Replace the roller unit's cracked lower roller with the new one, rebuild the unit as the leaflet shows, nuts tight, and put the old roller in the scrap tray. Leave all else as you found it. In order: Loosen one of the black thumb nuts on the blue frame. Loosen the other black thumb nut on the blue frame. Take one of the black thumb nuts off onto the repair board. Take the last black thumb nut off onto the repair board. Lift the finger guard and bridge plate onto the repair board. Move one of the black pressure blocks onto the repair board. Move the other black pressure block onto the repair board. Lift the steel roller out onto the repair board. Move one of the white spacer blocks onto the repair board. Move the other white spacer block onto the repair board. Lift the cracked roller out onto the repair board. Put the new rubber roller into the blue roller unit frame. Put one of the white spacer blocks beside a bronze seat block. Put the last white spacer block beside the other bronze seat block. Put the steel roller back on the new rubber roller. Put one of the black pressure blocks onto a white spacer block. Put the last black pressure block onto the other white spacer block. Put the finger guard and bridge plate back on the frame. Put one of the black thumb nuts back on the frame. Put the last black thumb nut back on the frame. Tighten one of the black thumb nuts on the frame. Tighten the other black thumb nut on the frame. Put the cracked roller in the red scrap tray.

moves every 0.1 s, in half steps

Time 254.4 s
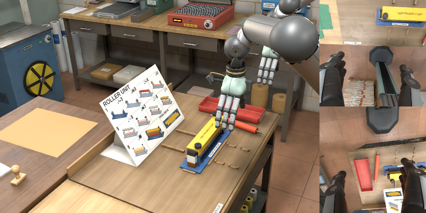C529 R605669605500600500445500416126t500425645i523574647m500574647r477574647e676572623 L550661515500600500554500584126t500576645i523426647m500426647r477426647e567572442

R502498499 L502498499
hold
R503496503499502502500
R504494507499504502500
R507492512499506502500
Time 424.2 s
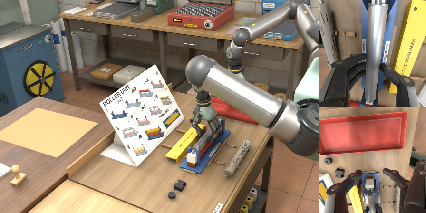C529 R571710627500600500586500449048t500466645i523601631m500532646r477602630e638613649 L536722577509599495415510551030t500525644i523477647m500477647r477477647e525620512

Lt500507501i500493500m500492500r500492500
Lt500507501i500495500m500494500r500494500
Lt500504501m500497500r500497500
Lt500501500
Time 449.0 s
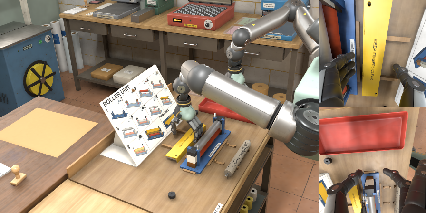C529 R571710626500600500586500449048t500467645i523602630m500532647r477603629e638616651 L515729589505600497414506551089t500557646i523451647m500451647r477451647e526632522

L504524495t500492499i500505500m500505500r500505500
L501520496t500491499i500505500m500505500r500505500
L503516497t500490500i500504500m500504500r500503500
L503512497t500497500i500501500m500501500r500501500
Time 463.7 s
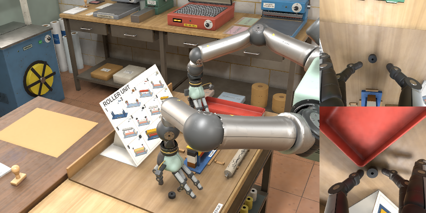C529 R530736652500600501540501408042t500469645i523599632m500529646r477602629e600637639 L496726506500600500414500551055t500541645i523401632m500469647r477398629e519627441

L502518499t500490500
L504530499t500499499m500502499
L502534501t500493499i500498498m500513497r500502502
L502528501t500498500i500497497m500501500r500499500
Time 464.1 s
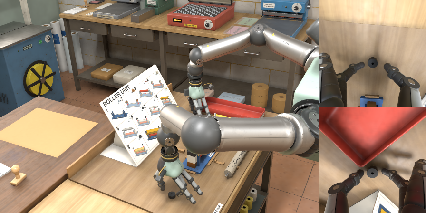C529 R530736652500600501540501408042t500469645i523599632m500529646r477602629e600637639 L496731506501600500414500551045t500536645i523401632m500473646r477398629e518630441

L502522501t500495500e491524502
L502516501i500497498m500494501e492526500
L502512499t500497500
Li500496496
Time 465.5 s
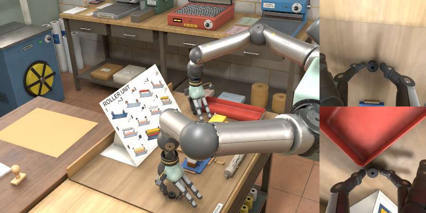C529 R530736652500600501540501408032t500474645i523603629m500524646r477602629e600637639 L496736506500600500414500551032t500526645i523397629m500476646r477399630e516634441

Rt500505500m500495500 Lt500495500m500504500
Rt500505500m500495500 Lt500495500m500504500
Rt500501500m500499500 Lt500495500m500505500
Rt500508497i500497502m500487495r500497502 L504498501t500496499i500501501m500507498r500499499
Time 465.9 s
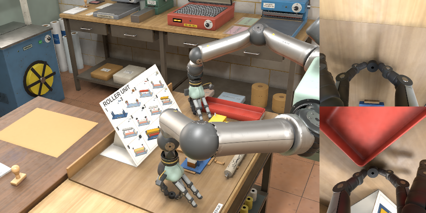C529 R530736652500600501540501408025t500478645i523603629m500520647r477602629e600637639 L496736506500600500414500551025t500522645i523397629m500479647r477399630e516634441

Rt500515494i500494505m500476490r500494505 Lt500489496i500505504m500519493r500502501
Rt500521491i500494505m500469485r500494505 Lt500481492i500506505m500529486r500505504
Ri500494505r500494505 Lt500480491i500506505m500530485r500507506
Ri500494505r500494505 Lt500479491i500506505m500531485r500506504
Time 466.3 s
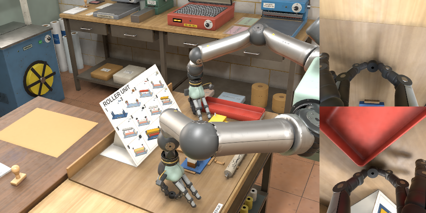C529 R530736652500600501540501408021t500480644i523597634m500518646r477596634e600637639 L496736506500600500414500551021t500520645i523402633m500481646r477406636e516634441

Rt500520492i500493505m500470486r500493505 Li500506505r500504503
R504500501i500493504r500493504 Li500507505r500503502
Ri500493504r500493504 Li500507504r500505503
Ri500493504r500493504 Li500507504r500503502
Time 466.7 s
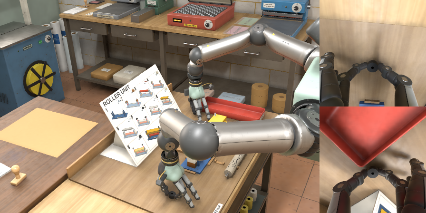C529 R530736652500600501540501408021t500480644i523588640m500518646r477588640e600637639 L496736506500600500414500551021t500520644i523410639m500481646r477410639e516634441

Ri500493504r500493504 Li500507504r500503502
Ri500493504r500493504 Li500507504r500503502
Li500507504r500502501
Ri500496502r500496502
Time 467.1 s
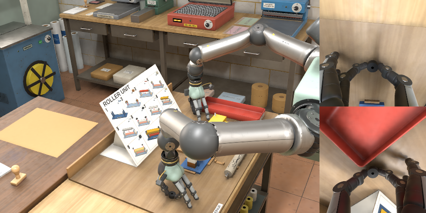C529 R530736652500600501540501408021t500480644i523581644m500518646r477581644e600637639 L496736506500600500414500551021t500520644i523418643m500481646r477414642e516634441

R502494499 L502496501i500504502
R502480501 L502482499r500502501
R502462501498498499500 L502466499500496500500
R504444501500478500500 L502448499500484500500
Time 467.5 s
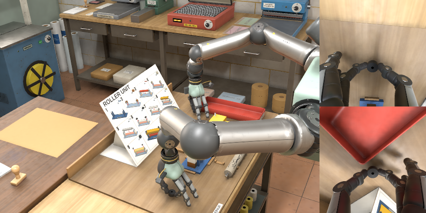C529 R530732652500600500540500408021t500480644i523579645m500518646r477579645e600635639 L496732506500600500414500550021t500520644i523421645m500481646r477415642e517633440

R504432499500454500500 L502436499500468500500i500501500r500502501
R504432499500426500500 L502432501500440500500
R504438499500406500500 L504434501500416500500e510470503
R503442497500398500500 L504436501498408499500r500502501e510460507
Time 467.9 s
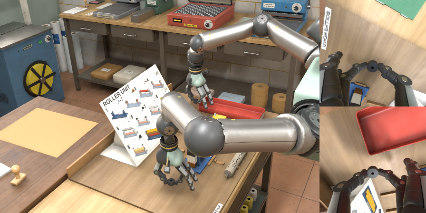C529 R530718652500600500580500439021t500480644i523579645m500518646r477579645e602625637 L496719506500600501401500511021t500520644i523422645m500481646r477417643e520628438

R504440495500396500500e499468483 L503438505498404499500e512460510
R508444488500396500500e502472486 L509444513500404500500e510458515
R512454478500396500500e507474490 L515450521500404500500e507460521
R515462467500396500500e511470491 L524460532498404499500e505458533
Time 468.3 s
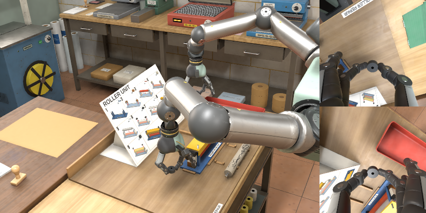C529 R531708650500600500600500503021t500480644i523579645m500518646r477579645e604617634 L497708507500600501413500451021t500520644i523422645m500481646r477418644e522619440

R522474458500396500500e516474496 L533472545498404499500e499468541
R528484443500396500500e520478501 L542482559500406500500e490480549
R532492428498396499500e522478504 L551492572500404500500e483490560
R535496420498398499500e519486505 L553498579500404500500e483488568
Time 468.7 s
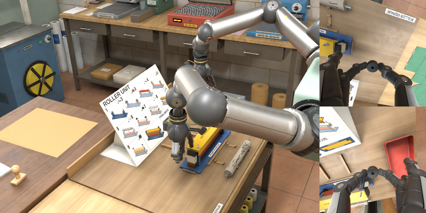C529 R536703637500600500562500579021t500480644i523579645m500518646r477579645e610611634 L506703520500600500475500403021t500520644i523422645m500481646r477418644e521614450

R535500418500396500500e516484500 L554500581500404500500e493476577
R536500416500396500500e513478491 L556498582502404501500e495480579
R535496418498398499500 L553498577502406501500e494492573
R532496430498410499500 L544500560502426499500e492502558
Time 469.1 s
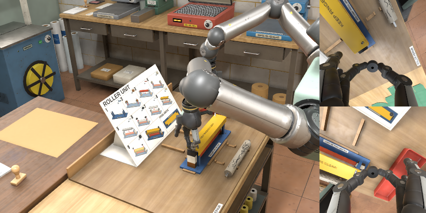C529 R543703619500600500489500599021t500480644i523579645m500518646r477579645e614605633 L518703538499600500544500410021t500520644i523422645m500481646r477418644e520610467

R525498440500426500500 L531500544502452499500
R520502450500456500500 L524502534501476498500
R518504459 L521506529500492500500
R513510475 L514510518502498501500
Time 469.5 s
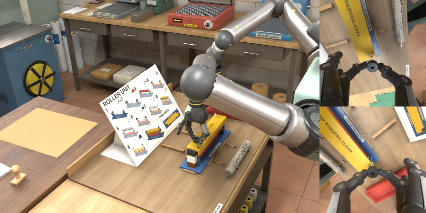C529 R548704608500600500454500589021t500480644i523579645m500518646r477579645e615602631 L523704546500600500563499422021t500520644i523422645m500481646r477418644e519611475

R510514488 L508512508
R506516493 L504514501
R503514497 L501514498
R502508501 L501508498
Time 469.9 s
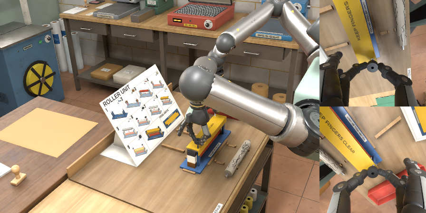C529 R549707607500600500455500589021t500480644i523579645m500518646r477579645e614604632 L524707548500600500563500423021t500520644i523422645m500481646r477418644e518613476

R502502501
hold
R502498499500498500500
hold
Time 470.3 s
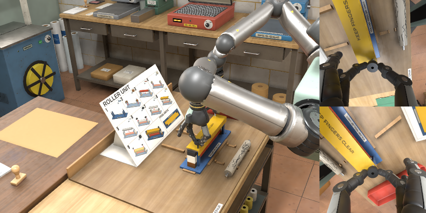C529 R549708607500600500454500589021t500480644i523579645m500518646r477579645e613604632 L524707548500600501563500423021t500520644i523422645m500481646r477418644e518613476

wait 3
L502498499
L503498497
hold
hold
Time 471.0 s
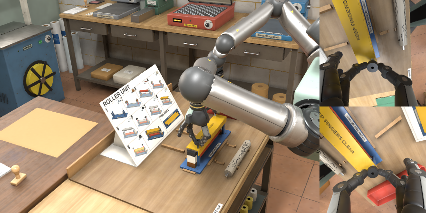C529 R549708607500600500454500589021t500480644i523579645m500518646r477579645e613604632 L524707547500600501563500423021t500520644i523422645m500481646r477418644e518613476

hold
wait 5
R501500498500490500500 L503502503500488500500
R500502500500478500500 L505504505500476500500
R502502501500474500500 L503504503500472500500
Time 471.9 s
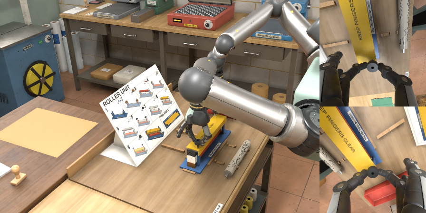C529 R548708607500600500447500585021t500480644i523579645m500518646r477579645e613604632 L524708548500600501570500428021t500520644i523422645m500481646r477418644e518614477

R502502501500476500500 L502502499500474500500e500500506
R502502499500484500500 L502502499500484500500
R502502499 L502502499
R502504499 L502504499
